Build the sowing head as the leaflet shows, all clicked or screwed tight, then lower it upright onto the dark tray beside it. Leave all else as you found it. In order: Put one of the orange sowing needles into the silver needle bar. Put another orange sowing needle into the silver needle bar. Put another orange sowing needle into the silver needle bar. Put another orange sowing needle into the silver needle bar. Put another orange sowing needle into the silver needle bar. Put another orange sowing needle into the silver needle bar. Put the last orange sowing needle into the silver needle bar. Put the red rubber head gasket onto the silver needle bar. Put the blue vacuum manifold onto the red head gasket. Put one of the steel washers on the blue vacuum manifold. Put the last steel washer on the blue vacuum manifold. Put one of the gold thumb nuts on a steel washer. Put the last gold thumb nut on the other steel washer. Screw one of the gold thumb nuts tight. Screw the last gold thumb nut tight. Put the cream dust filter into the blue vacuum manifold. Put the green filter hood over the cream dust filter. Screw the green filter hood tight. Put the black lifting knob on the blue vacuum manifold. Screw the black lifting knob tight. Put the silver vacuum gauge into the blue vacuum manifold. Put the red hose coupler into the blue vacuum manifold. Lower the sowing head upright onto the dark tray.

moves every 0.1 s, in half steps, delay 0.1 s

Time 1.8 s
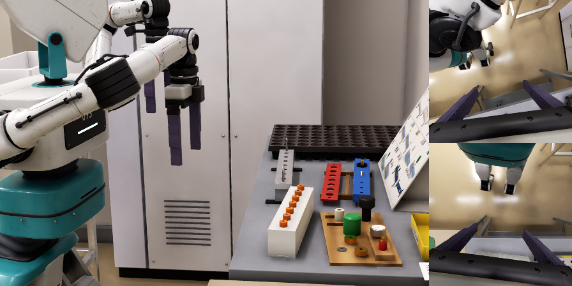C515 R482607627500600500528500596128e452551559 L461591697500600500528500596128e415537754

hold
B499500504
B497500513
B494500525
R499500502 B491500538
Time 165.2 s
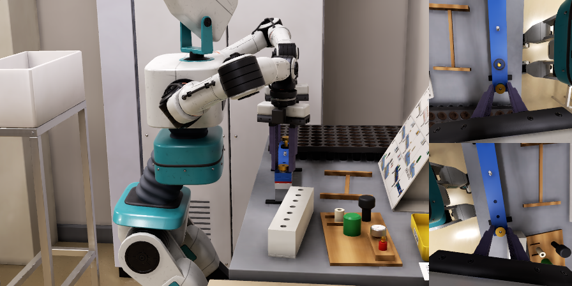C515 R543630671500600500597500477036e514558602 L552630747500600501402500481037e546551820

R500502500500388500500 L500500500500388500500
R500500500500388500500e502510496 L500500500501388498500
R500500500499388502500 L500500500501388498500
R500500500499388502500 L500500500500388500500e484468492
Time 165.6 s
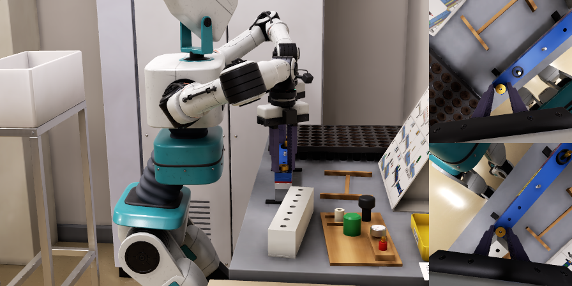C515 R543630671501600500581500558036e515560601 L552630747500600501451501413037e544546819

R500500500500388500500 L500500500500388500500
R500500500500388500500e502510496 L500498500501388498500
R500500500500396500464 L498500499501396498463
R500500500500434500500 L500500500500436500500
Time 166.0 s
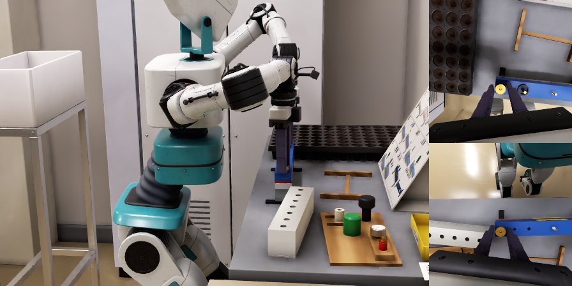C515 R543630671500600500510500599036e516563601 L552630747500600501533501406037e540539817

L500500500500478500500
hold
L500500500
hold
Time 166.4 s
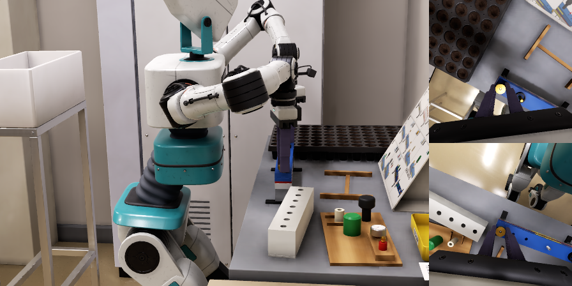C515 R543630671500600500491500600025e516564601 L552630747500600501550501413027e540539816

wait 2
R500500500499548502500 L500500500500548500500
R500500500499598502500e498484504 L500500500500598500500
R500500500500614500500 L500500500500614500500
R500500500500614500500 L500500500499614502500e513526511
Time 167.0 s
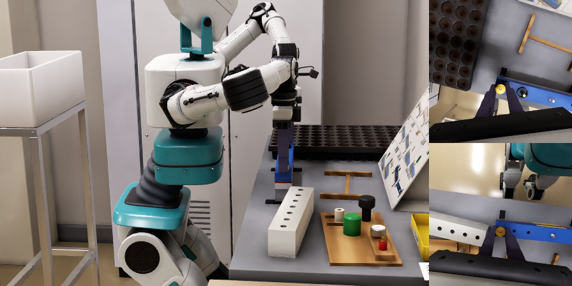C515 R543630671500600500537500593025e515562601 L552630747500600501505501400027e543544818

R500500500500614500500 L500500500499614502500
R500500500500616500500e496484504 L500500500500616500500
R500500500500616500500 L500500500500616500500
R500502500500616500500 L500500500499616502500
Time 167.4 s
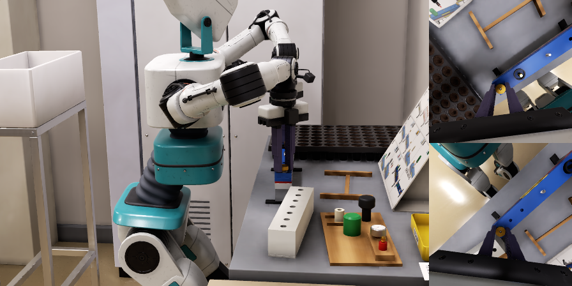C515 R543630671500600500595500531025e514559602 L552630747500600501426501432027e545550820

R500502500500616500500e497482505 L500500500499616502500e509526504
R500502500500614500500 L500500500499614502500
R500502500500614500500 L500500500499614502500
R500502500500616500500e496482507 L500500500500616500500e508522502
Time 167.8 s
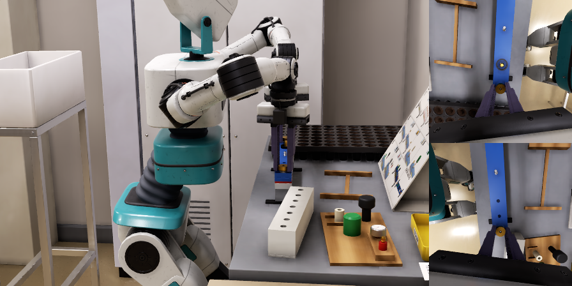C515 R543630671500600500585500447025e513556602 L552630747500600500401500513027e548556821

R500502500500616500500 L500500500502616501500
R500502500500616500500 L500500500502616501500
R500502500500618500500e496482507 L500500500499616502500e504522500
R502502501500618500500 L500500500500616500500
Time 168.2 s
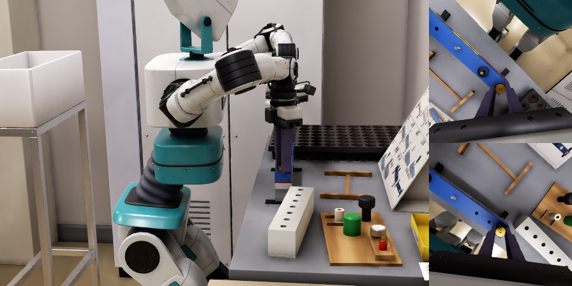C515 R543630671500600500514500401025e512552603 L552630747500600500447500585025e549560822

R500502500500620500500e494480508 L500500500500618500500
R500502500500620500500 L500500500500618500500
R500500500500620500500 L500500500500618500500e505516498
R500500500500612500500 L500500500500612500500
